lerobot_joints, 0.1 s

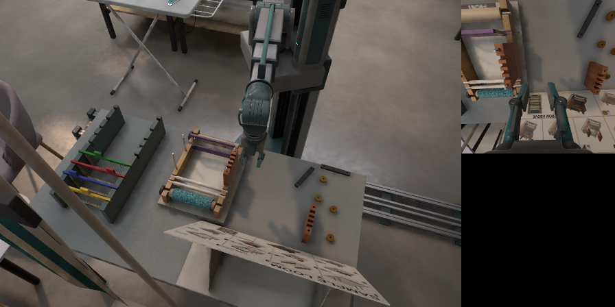R joints -68 99 97 97 0 -99 10, 290 600 224, 0 0 -100, -85 52 0, 34. Torso joints 704. Base. Camera 491 1188 1109, -13 -58 -81, -97 22 -1
{"j1.pos": -68.2, "j2.pos": 99.4, "j3.pos": 97.3, "j4.pos": 97.3, "j5.pos": 0.2, "j6.pos": -99.4, "j7.pos": 9.8, "grip.pos": 35, "t1.pos": 704.2, "forward.pos": 0.0, "left.pos": 0.0, "turn_left.pos": 0.0}

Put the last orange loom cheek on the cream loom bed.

{"j1.pos": -72.9, "j2.pos": 98.2, "j3.pos": 112.0, "j4.pos": 112.1, "j5.pos": 0.4, "j6.pos": -98.1, "j7.pos": 14.6, "grip.pos": 35, "t1.pos": 704.2, "forward.pos": -0.1, "left.pos": 0.1, "turn_left.pos": 0.0}
